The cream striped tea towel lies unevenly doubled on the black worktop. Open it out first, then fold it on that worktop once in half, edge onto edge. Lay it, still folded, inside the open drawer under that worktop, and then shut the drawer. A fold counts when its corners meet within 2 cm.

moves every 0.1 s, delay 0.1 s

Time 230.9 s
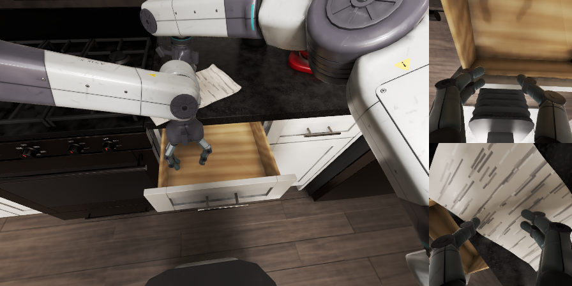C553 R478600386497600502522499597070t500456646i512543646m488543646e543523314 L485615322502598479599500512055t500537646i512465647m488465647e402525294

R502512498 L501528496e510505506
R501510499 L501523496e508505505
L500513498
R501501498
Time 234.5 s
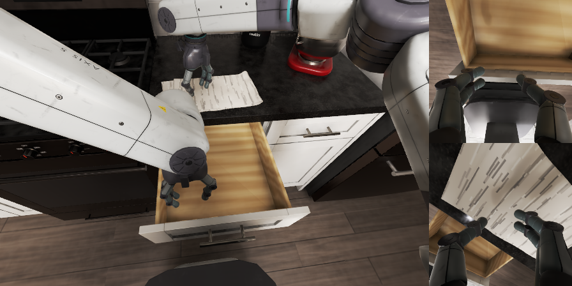C553 R486595383499600503562498579045t500469645i512531646m488531647e554517314 L487607296503598480599500512055t500537646i512465647m488465647e421486275

R474494483499500499500t500503501i500496501m500496501e479502496 L466468525509505500500e458501479
R482497487t500506500i500495500m500495500 L460478525511505501500e454508481
R490496493t500520494i500485496m500485496 L457479526513506501500e449514481
R498497496500500500500t500503499i500497499m500497499 L457479525513506500500e444525483
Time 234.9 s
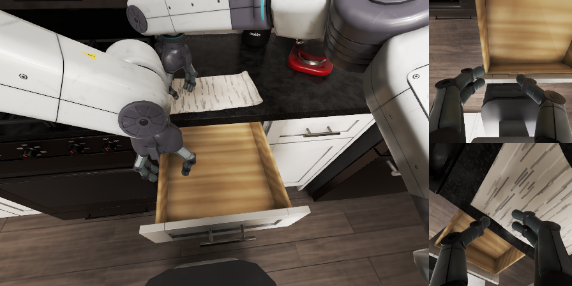C553 R475593376501600501562498579035t500474645i512526647m488527647e546516312 L474593306502600492600498506055t500537646i512465647m488465647e404485264

Rt500493502i500504501m500503501 L458480525512506500500e443535486
L459481526512505501500e446541486
L458480527513505501500e451547485
L457480526513506501500e456550483
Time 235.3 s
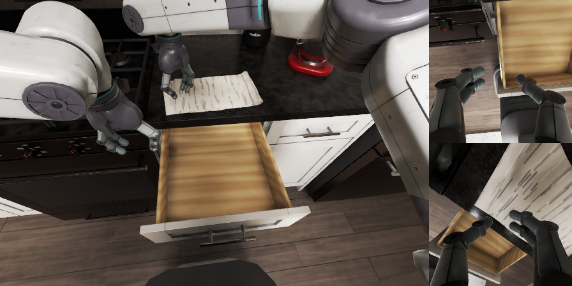C553 R474593376501600501562498579031t500476645i512524646m488524646e546516312 L455585318503599511600498497055t500537646i512465647m488465647e379499257

R501498499 L458481525512506500500e464548483
L462482523511505500500e475534482
L471485518509503501500
L480489513507502501500
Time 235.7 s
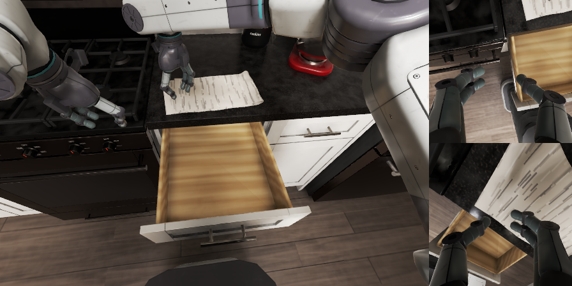C553 R474592376501600501562498579034t500474646i512525646m488525646e546516312 L437577330505596528599498488055t500537646i512465647m488465647e363518247

L490494507
hold
L501498499
L502498498501500500500
